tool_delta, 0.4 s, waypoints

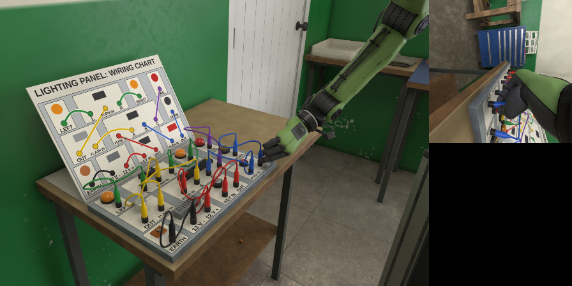R 137 463 792, -74 63 24, -33 -4 -94, 0, tips 7 38 123, 17 57 125, 7 45 62, -10 43 56. Camera 1332, 0 47 88, 100 -1 0

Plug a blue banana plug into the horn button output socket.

R502497503501501500501t500497500i500502500m500500501r500500500
